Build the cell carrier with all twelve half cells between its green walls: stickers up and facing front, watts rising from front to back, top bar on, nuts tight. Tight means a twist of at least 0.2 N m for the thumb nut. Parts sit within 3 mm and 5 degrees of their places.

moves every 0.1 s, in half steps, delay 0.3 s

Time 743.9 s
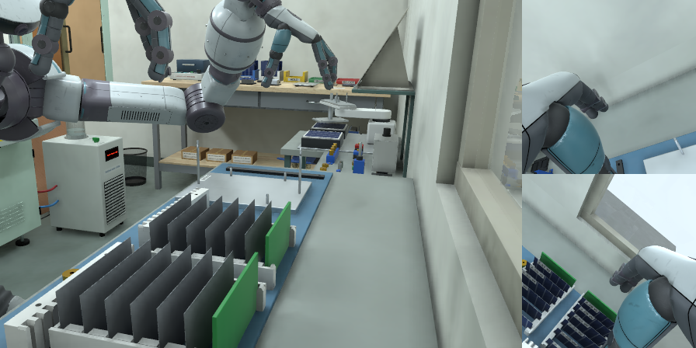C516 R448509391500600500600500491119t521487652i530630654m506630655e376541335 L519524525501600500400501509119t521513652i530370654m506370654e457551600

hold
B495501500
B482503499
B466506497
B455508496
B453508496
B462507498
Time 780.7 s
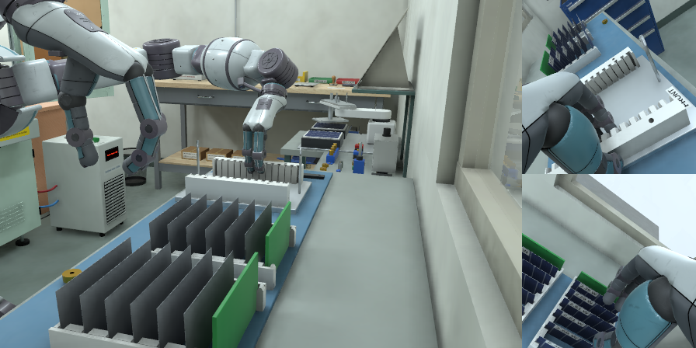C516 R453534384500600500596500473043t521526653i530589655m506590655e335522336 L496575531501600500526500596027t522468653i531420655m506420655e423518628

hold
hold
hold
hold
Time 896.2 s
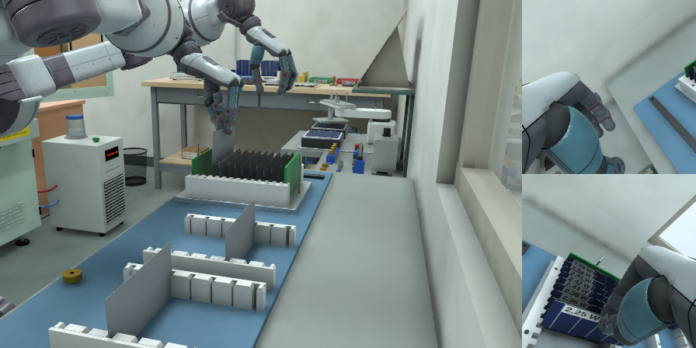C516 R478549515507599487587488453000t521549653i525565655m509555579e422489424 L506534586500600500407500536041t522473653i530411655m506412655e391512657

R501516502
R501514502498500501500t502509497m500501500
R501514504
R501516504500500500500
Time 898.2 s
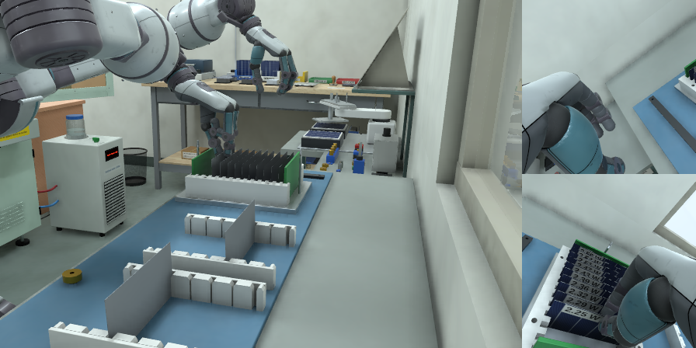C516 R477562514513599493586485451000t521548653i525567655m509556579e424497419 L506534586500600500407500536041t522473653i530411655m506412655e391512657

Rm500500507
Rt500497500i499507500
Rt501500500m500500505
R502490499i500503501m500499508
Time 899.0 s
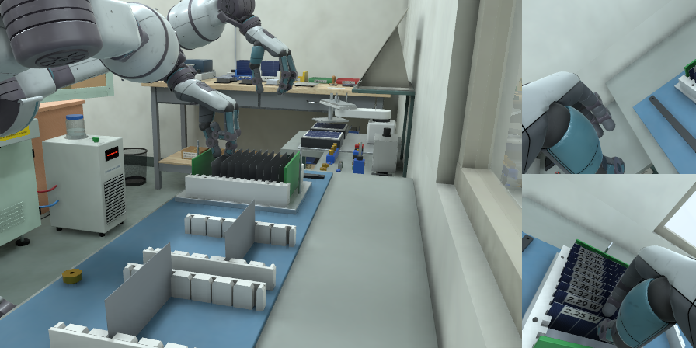C516 R477561514513599493586485451000t522542653i524572654m509554591e424497419 L505534586500600500407500536041t522473653i530411655m506412655e391512657

R489490402t499494502i499506502m500500505e458494405
R488496390t500498501i500502501m500500505
R489500385501500502500t499497501i499505501
R487498386
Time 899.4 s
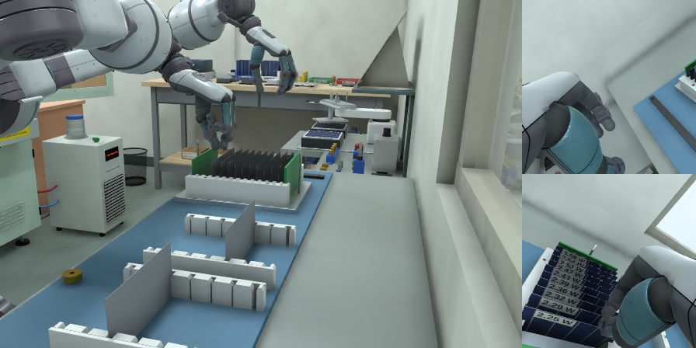C516 R475556504513599493586486451000t522549652i525566653m509554587e420494412 L505534586500600500407500536041t522473653i530411655m506412655e391512657

R487500386
R487500386501500502500e429512402
R489500385
R488500388
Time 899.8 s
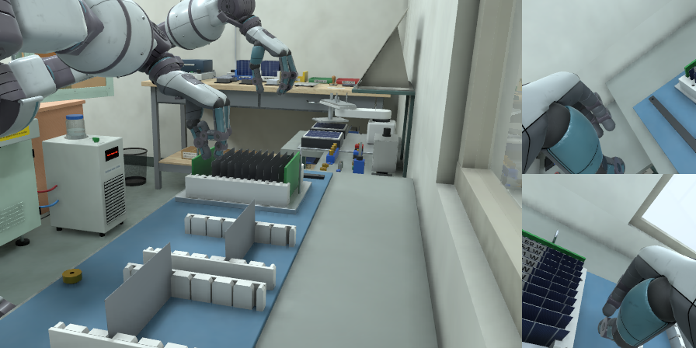C516 R473556481512599494586486451000t521545653i524572655m509554592e410496391 L506534586500600500407500536041t522473653i530411655m506412655e391512657

R487500386
R487500386501500502500
R487498386e411526423
R488498388e409524430
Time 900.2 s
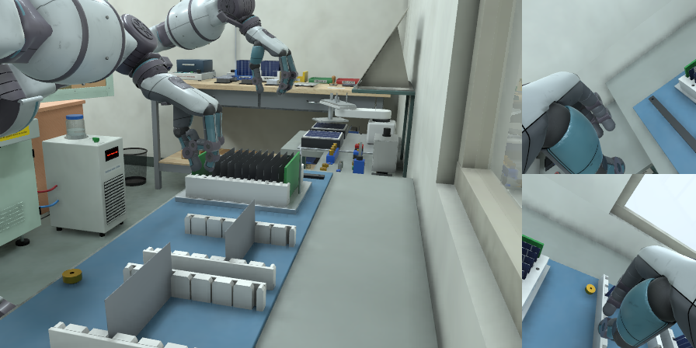C516 R470556458512599495587487452000t521545653i524572655m509554592e395499371 L505534586500600500407500536041t522473653i530411655m506412655e391512657

R488498388e410528437
R488502388501498502500
R487500386e412556444
R489500385e414558450
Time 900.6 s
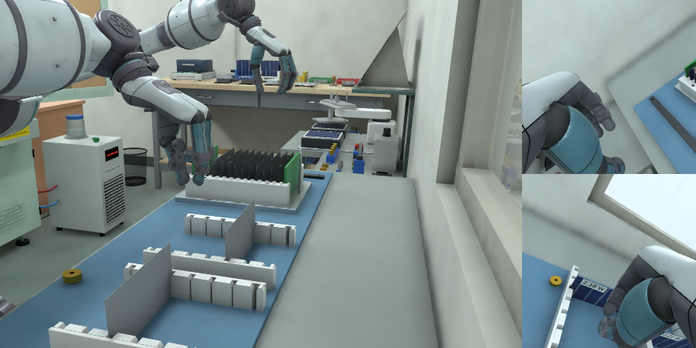C516 R467556435511599495587488452000t521545653i524572655m509554592e378505355 L505534586500600500407500536041t522473653i530411655m506412655e391512657

R489500385e416544460
R489500385
R488498388
R488504388501500502500
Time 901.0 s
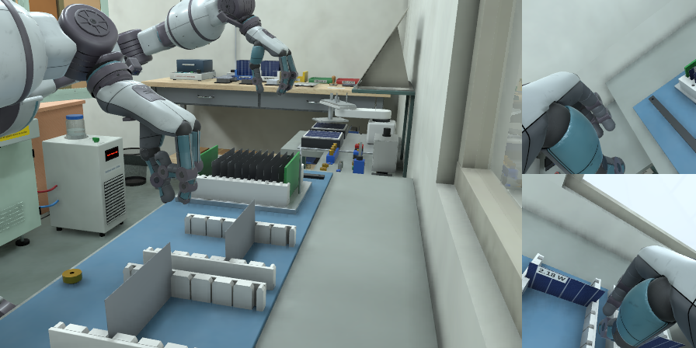C516 R465556413510599496587489452000t521545653i524572655m509554592e360515344 L506534586500600500407500536041t522473653i530411655m506412655e391512657

R488510390
R490526406
R491544433
R496552463
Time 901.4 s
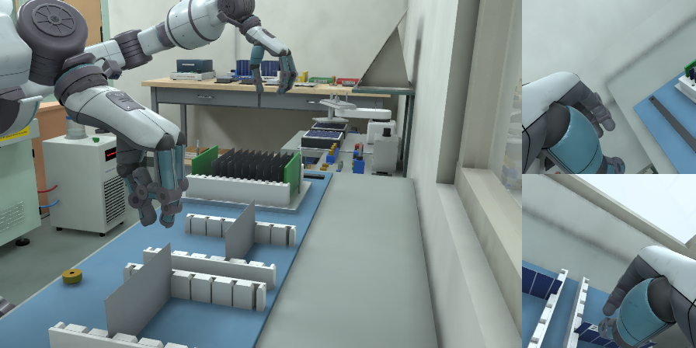C516 R462556390509600497588490453000t521545653i524572655m509554592e343522338 L505534586500600500407500536041t522473653i530411655m506412655e391512657

R499544485
R499528498
hold
hold
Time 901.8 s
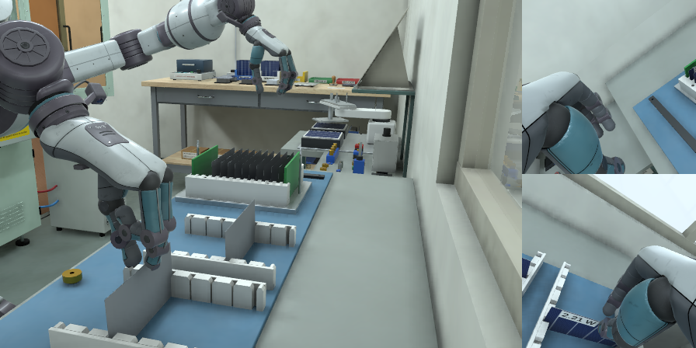C516 R461565378509600497588491453000t521545653i524572655m509554592e333528335 L505533586500600500407500536041t522473653i530411655m506412655e391512657

hold
hold
R502502499t500501500i500499500
R501502497t500504500i500496500
hold
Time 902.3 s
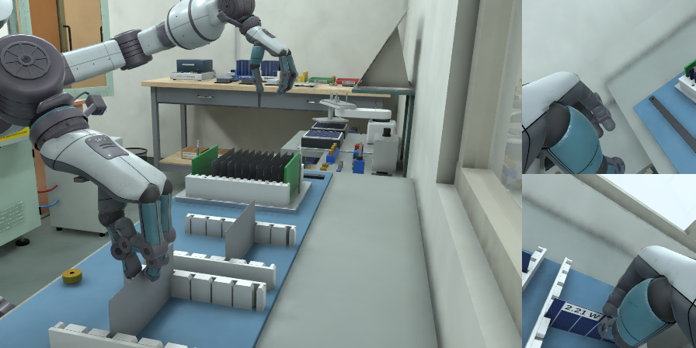C516 R461567378509600496587490452000t521545653i524572655m509554592e332529335 L505534586500600500407500536041t522473653i530411655m506412655e391512657

R499498498t500504500i500495500
R500484500t500503500i500495500
R500462500t501500500i500498500e503486503
R501432502t501504499i501496498m500500499e510474505
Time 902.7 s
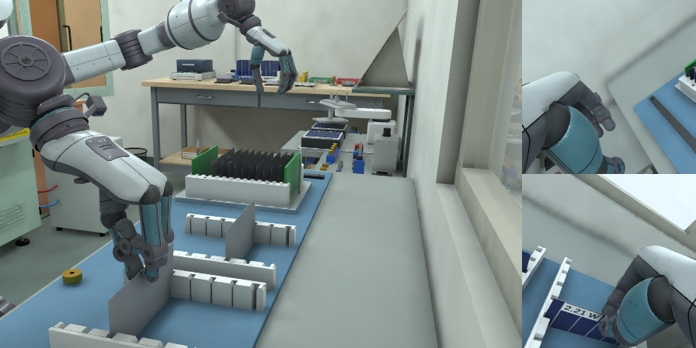C516 R461567377509600496587490452000t521548653i524569655m509554592e332529335 L506534586500600500407500536041t522473653i530411655m506412655e391512657

R501410508t501508497i501493497m500499496
R502404531t501509497i501493497
R504414560i502492497m500500496e556472514
R505438587m500500496e568470518
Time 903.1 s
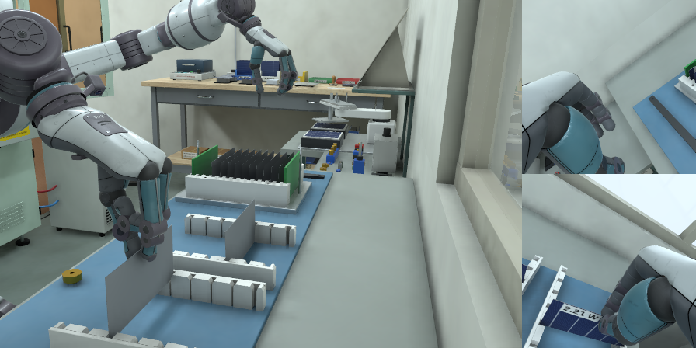C516 R461558377509599497587490452000t521549653i525566655m509554592e333527335 L506534586500600500407500536041t522473653i530411655m506412655e391512657

R508464605m500500496
R507484616m500500496
R508496618
R506502619m500500496
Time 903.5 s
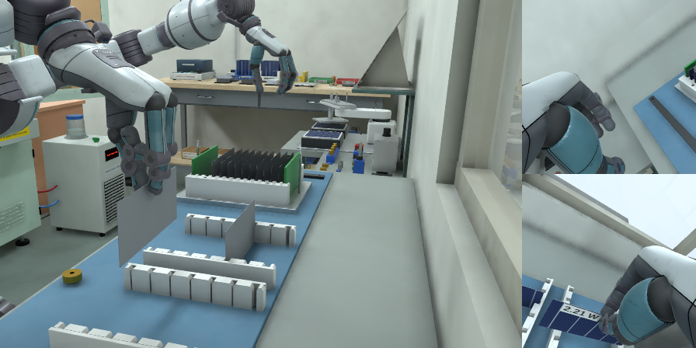C516 R461543388510599497587490452000t522550653i526566655m509554587e342521337 L505533586500600500407500536041t522473653i530411655m506412655e391512657

R507502616e584464540
R506500619e584458545
R508500618m500501498
R505500617
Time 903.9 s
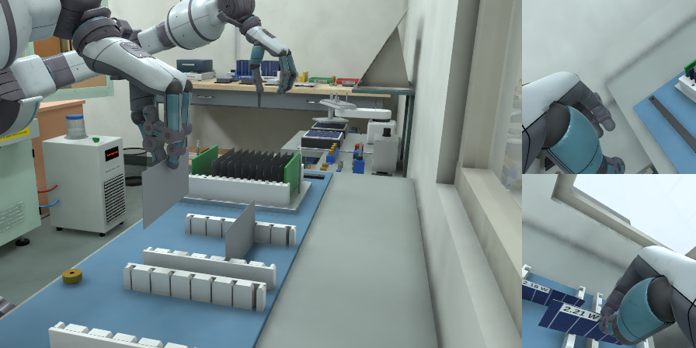C516 R463541414509599496587490452000t522550653i526566655m509554581e357515343 L505534586500600500407500536041t522473653i530411655m506412655e391512657

R507502616
R507500616e587462571
R508500618e585458578
R506500619e576448583
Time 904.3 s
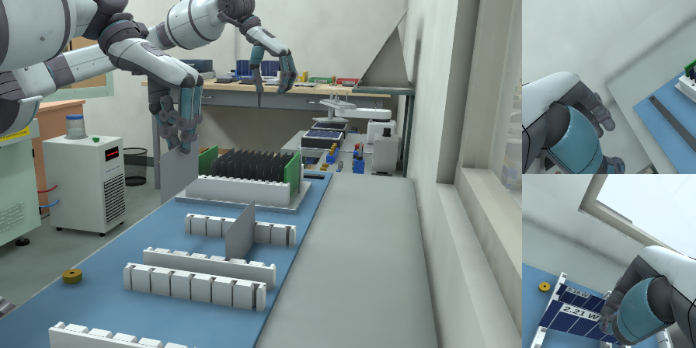C516 R464541437509599496587490452000t522550653i526566655m509555579e375508353 L505534586500600500407500536041t522473653i530411655m506412655e391512657

R505500617500500500500e576456588
R505500617e575466592
R507500616500500500500e575476597
R509504616e570478601
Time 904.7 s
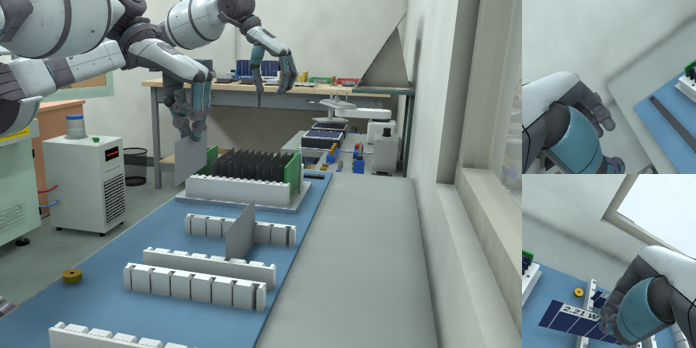C516 R466542461509599496587490452000t522550653i526566655m509555579e392500368 L506534586500600500407500536041t522473653i530411655m506412655e391512657

R512506617e564478603
R514512616498500501500
R517518615494500500500
R522526609490500501500
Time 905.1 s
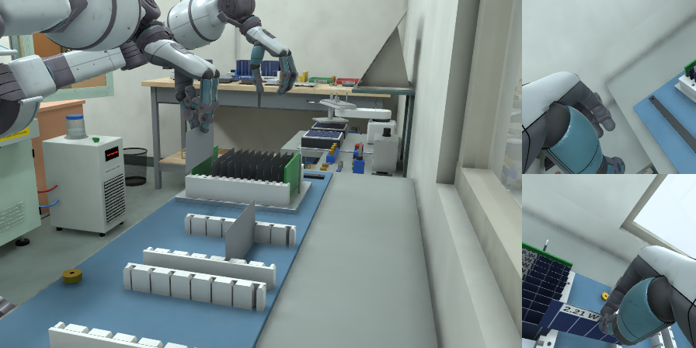C516 R468542484509599495587490452000t522550653i526566655m509555579e406494387 L506534586500600500407500536041t522473653i530411655m506412655e391512657

R525530599490500501500
R520528576492500503500
R514520552496498501500
R507508525
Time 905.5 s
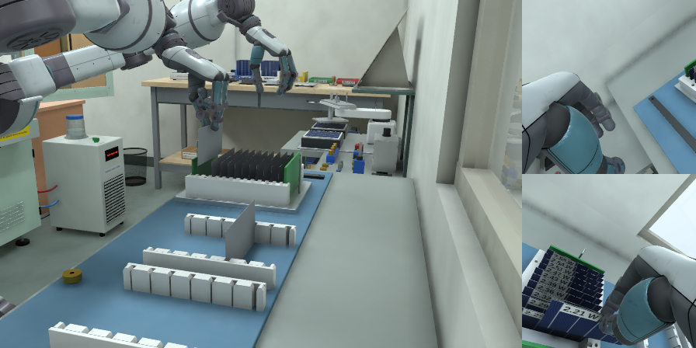C516 R471546507508599490587488452000t522550653i526566655m509555579e418491410 L505534586500600500407500536041t522473653i530411655m506412655e391512657

hold
hold
hold
Rt502508498i500493498m500501500
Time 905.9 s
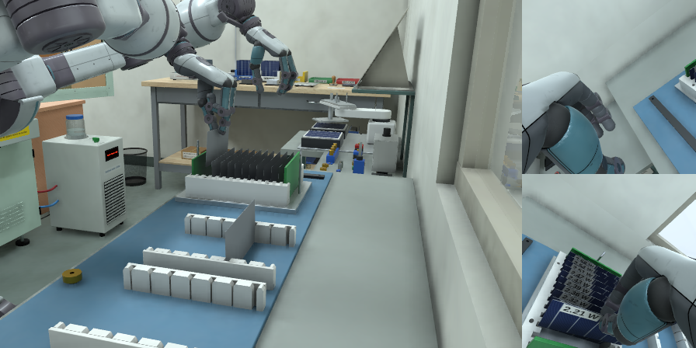C516 R474549516506599487588488453000t522550653i526566655m509555579e424492423 L506534586500600500407500536041t522473653i530411655m506412655e391512657

R500502500499502498500
R497506499496504495500
R497512499495504493500
R498514501
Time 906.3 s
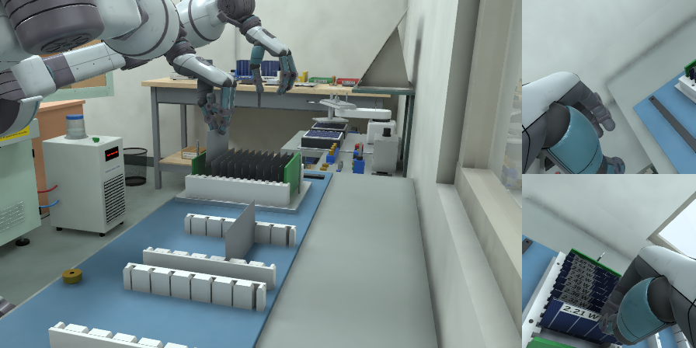C516 R474549516507599488588488453000t522551653i525566655m509556579e424492423 L506534586500600500407500536041t522473653i530411655m506412655e391512657

R501514502499502498500
R501514504
R501516504
R499518503
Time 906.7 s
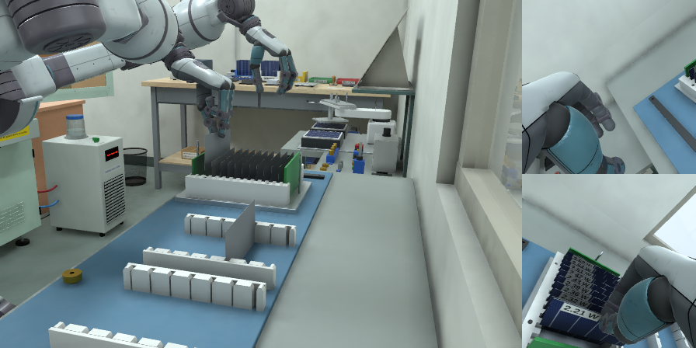C516 R474551516510598485586484452000t522551653i525567655m509556579e424492424 L505534586500600500407500536041t522473653i530411655m506412655e391512657

R497522497503500497500
R493528492508500493500
R492526490510500492500
R495516493
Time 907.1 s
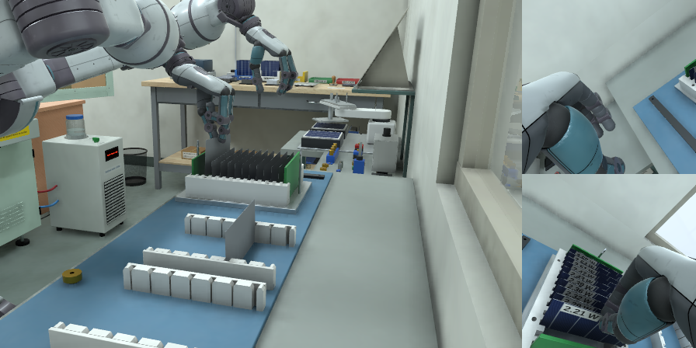C516 R474554516510598485586484451000t522551653i525567655m509556579e425494425 L506534586500600500407500536041t522473653i530411655m506412655e391512657

hold
hold
hold
R499514498502500499500t501506498i501494498
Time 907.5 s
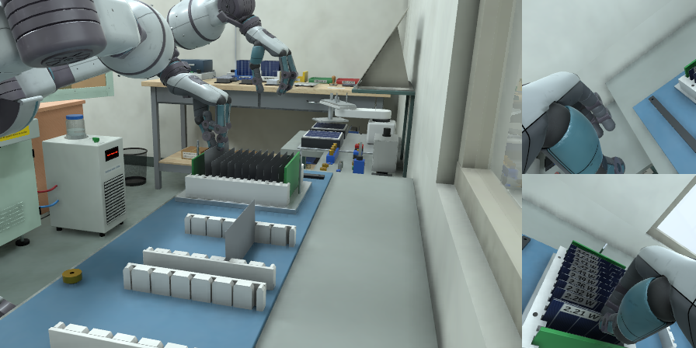C516 R473559515514598490585483450000t522551653i525567655m509556579e425497422 L506534585500600500407500536041t522473653i530411655m506412655e391512657

R498524494506500498500t500502499i500498499
R500526494t500499500i500501500
R501514496
Rt501499500i500501500
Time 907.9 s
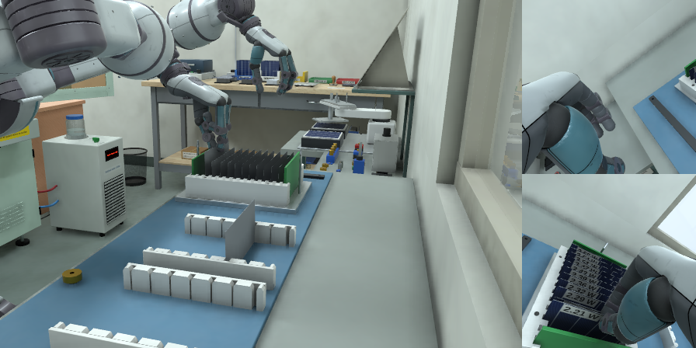C516 R473560515514599491585483450000t521550653i525567655m509556579e425497421 L505534586500600500407500536041t522473653i530411655m506412655e391512657

Ri500501500
Rt500497500i499503500
Rt500495500i499505500m500499504
Rt500495500m500496505
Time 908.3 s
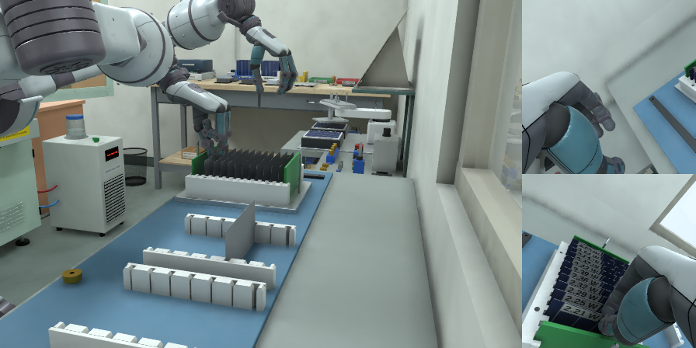C516 R473563514515599492585483450000t521549653i525568655m509556579e425500420 L506534586500600500407500536041t522473653i530411655m506412655e391512657

Ri499506500m500500506
Rm500500504
R500492500t500501500i500501500m500501509
R499474498t500504499i500497500m500500505
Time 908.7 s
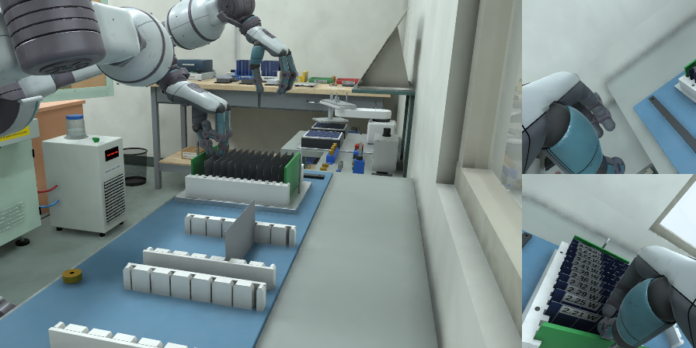C516 R473563514515599492585483450000t522545653i524570654m509553583e425500420 L505534586500600500407500536041t522473653i530411655m506412655e391512657

R500464483t501508498i501493499m500500498
R505468454m500500496
R512482419501498502500t499496502i499504502m499500504
R518492394e459502402
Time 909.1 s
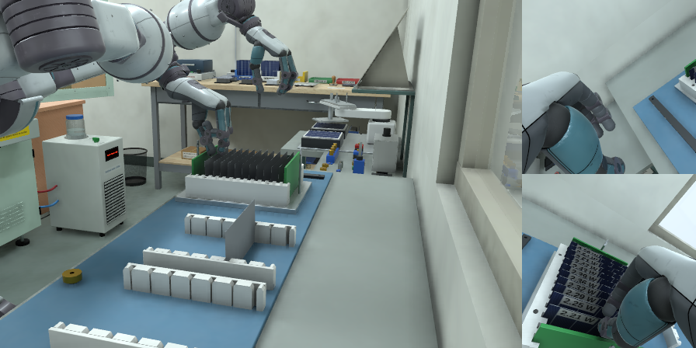C516 R473560514515599492585483450000t522548652i525569654m509554591e425499419 L506534586500600500407500536041t522473653i530411655m506412655e391512657

R520498383e452506394
R520498383501500502500t500498500e448512395
R520498383501500504500e443512399
R521500384
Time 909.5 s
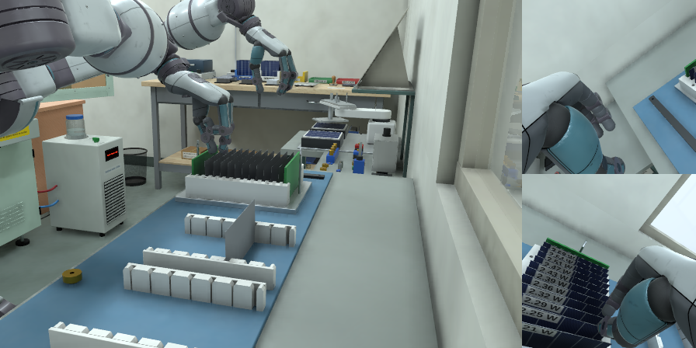C516 R475556498514599493585484451000t521545653i524571655m508554593e419497406 L506534586500600500407500536041t522473653i530411655m506412655e391512657

R520500383
R520500383501500502500
R520500383
R520500383501498502500e433520426
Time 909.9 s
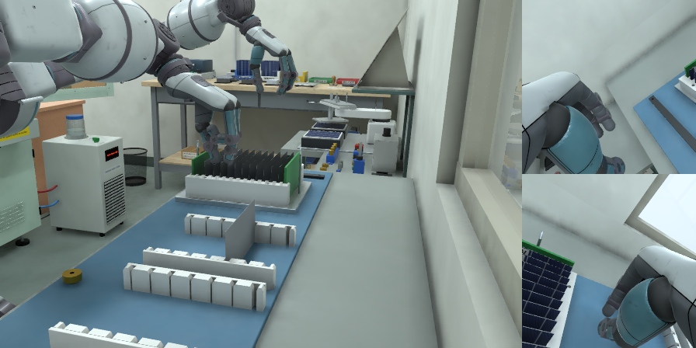C516 R479556474513599494586486451000t521544653i524571655m508554593e408500386 L505534586500600500407500536041t522473653i530411655m506412655e391512657

R520500383e434520432
R520498383e432522435
R521502384501500502500e437524442
R521506384e436522446
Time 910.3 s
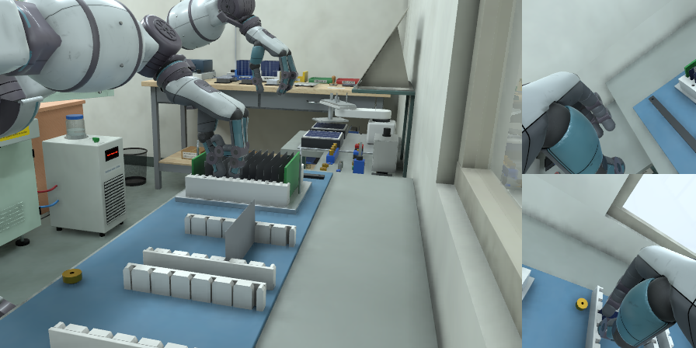C516 R483556450511599494587488451000t521544653i524571655m508554593e396504369 L506534586500600500407500536041t522473653i530411655m506412655e391512657

R517520398501500502500
R513540423
R507550455
R504544482
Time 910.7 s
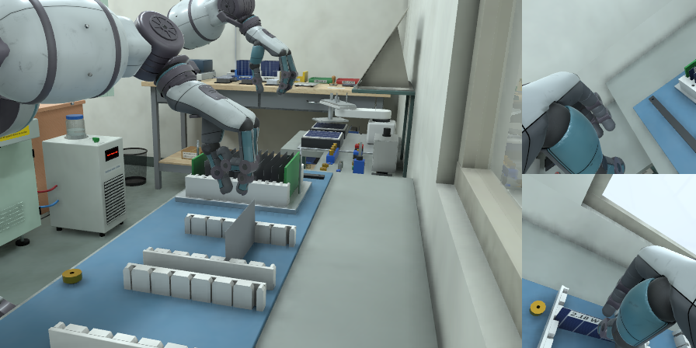C516 R486557430510599495587489452000t521544653i524571655m508554593e383509358 L505533586500600500407500536041t522473653i530411655m506412655e391512657

R501528497
R499512503
hold
hold
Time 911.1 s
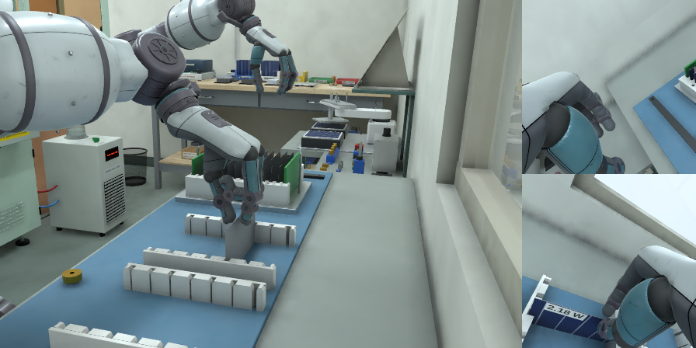C516 R488566419509599495587490452000t521544653i524571655m508554593e377514353 L506534586500600500407500536041t522473653i530411655m506412655e391512657

hold
R503502501t500502500i500497500
R503502503501498502500t500505500i501494500
Rt500505500
R501498502t500505500i501496499
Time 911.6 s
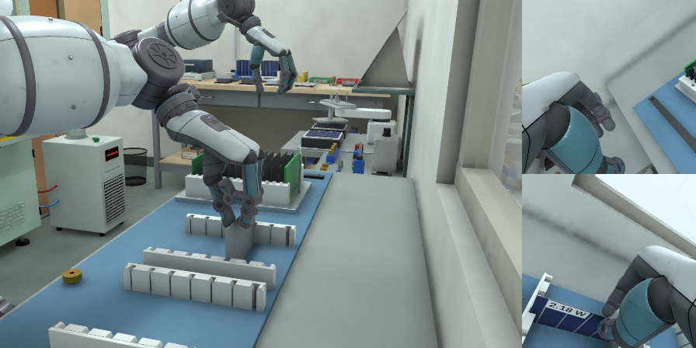C516 R488566419510599495587489452000t521544653i524571655m508554593e378515353 L505534586500600500407500536041t522473653i530411655m506412655e391512657

R500482500t500501500i500496499m500500499
R500462500t501505498i501493498m501500498
R501430502t501510496i501492497m501499496e495468504
R499408509i501491497m500500496e500456511
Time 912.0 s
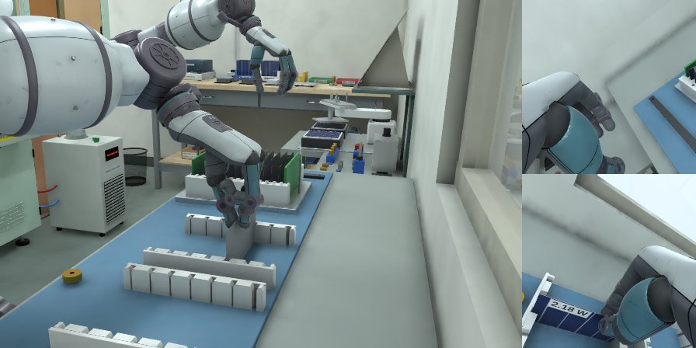C516 R488567419509599495587490452000t521548653i525567656m508554593e378515353 L506534586500600500407500536041t522473653i530411655m506412655e391512657

R492400532t501511497i502490497m500500496
R485412560t501510497m500500496
R483438589498500501500m500500496
R479464607496500501500m500500496
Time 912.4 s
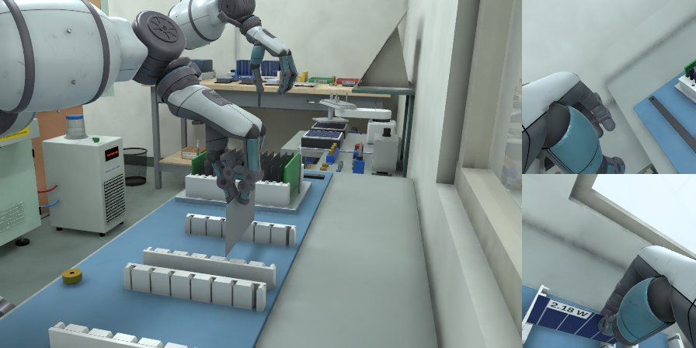C516 R488555420509599496587490452000t521549653i525565655m509554589e377510354 L506534586500600500407500536041t522473653i530411655m506412655e391512657

R476486617494500502500e559460560
R476494617m500500496e560458568
R476498617496500501500
R474498618
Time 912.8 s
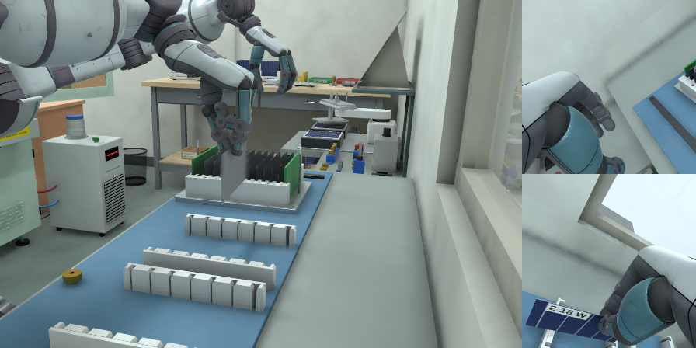C516 R485542433509599495587490452000t521549653i526564655m509554585e385502361 L505533586500600500407500536041t522473653i530411655m506412655e391512657

R474498618496500501500t502510497m500501498
R476498617e557468584
R476498617496500501500e555466591
R476498617e552470594
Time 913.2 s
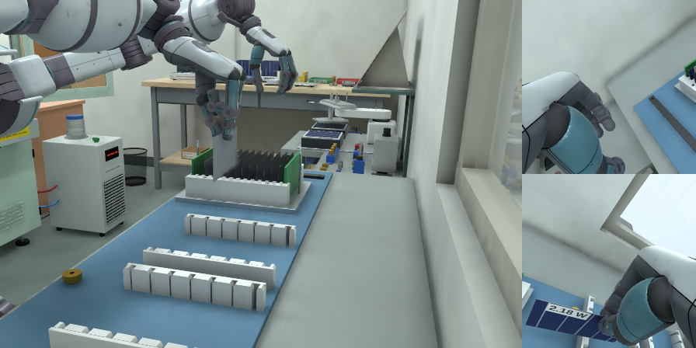C516 R480540459509599492587488453000t521549653i526564655m509554581e397495375 L505534586500600500407500536041t522473653i530411655m506412655e391512657

R474498618498500501500e550474599
R476500617498500501500
R476498612496500501500
R477498604
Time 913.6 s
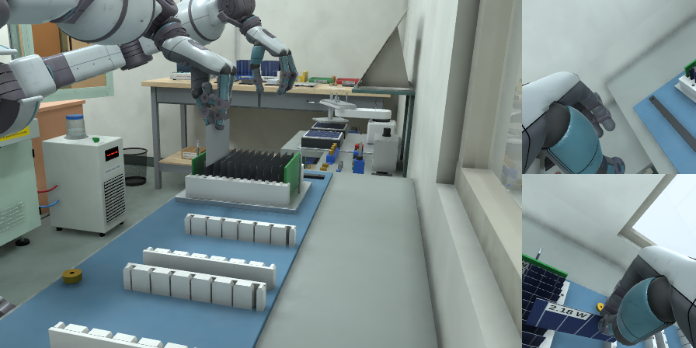C516 R475540483508599490587488453000t522548653i526563655m509555579e408488393 L506533586500600500407500536041t522473653i530411655m506412655e391512657

R483498583
R488500557
R495500527
R496500508500498500500
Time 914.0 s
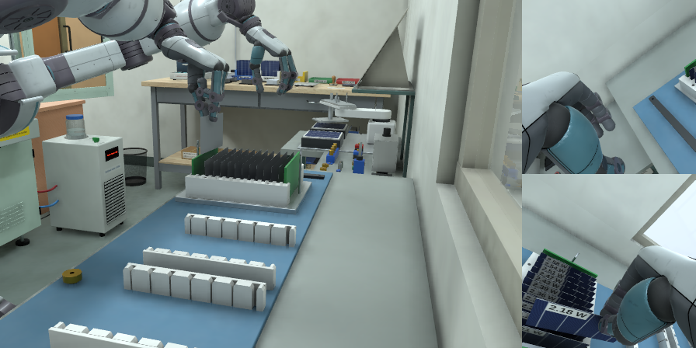C516 R470539505508599488587487453000t522548653i526563655m509555579e416484413 L506534586500600500407500536041t522473653i530411655m506412655e391512657

R499500498i501492498m500501499
hold
hold
R502504499500504500500
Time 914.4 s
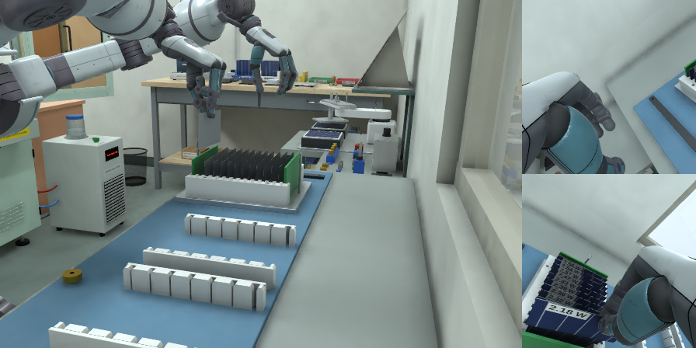C516 R468539513508599487587487453000t522548653i526563655m509555579e419484420 L505534586500600500407500536041t522473653i530411655m506412655e391512657

R503510497500508500500
R503528497500508500500
R503542497
R502544499
